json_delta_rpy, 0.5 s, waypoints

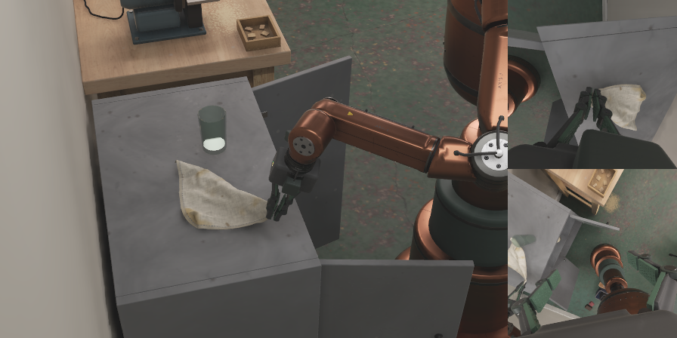R 502 94 1326, 0 0 -100, 0 -100 0, 138. L 320 669 963, 31 2 -95, 87 39 30, 5. Camera -309 1710 2177, 41 -62 -67, -85 -53 -3

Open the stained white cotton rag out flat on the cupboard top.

{"right": {"position": {"x": -0.2, "y": -0.5, "z": 0.4}}, "left": {"position": {"x": -42.9, "y": 0.9, "z": -31.6}, "rotation": {"roll": 0.1, "pitch": 0.0, "yaw": 0.0}, "grip": 0.00}}
